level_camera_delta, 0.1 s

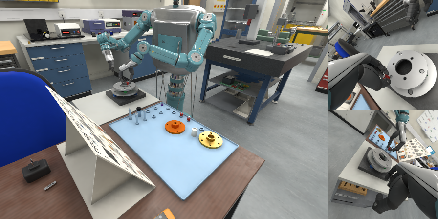R -354 400 1126, 0 100 0, 39 0 -92, 30, tips 16 16 107, 16 78 108, 6 44 74. L -207 390 915, 1 100 0, 98 -1 20, 8, tips 16 -35 124, 24 -59 125, 6 -57 125. Base. Camera 514, 2 53 85, 100 -3 0

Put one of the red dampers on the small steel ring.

R500500500500500500501t500500500i500500500m500500500 L471502512499503501492t501487496i498507498m499507497
